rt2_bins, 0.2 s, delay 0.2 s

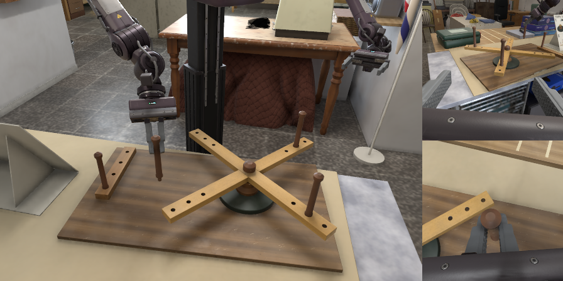R 449 -485 219, 63 -25 -73, -37 -93 0, 14. L 433 318 266, 31 -94 -12, -95 -30 -6, 110. Base. Camera 1026 -709 645, -70 46 -55, 54 84 2

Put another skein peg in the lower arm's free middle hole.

0 155 139 124 128 127 142 255 128 128 128 128 128 128 0 128 128 128
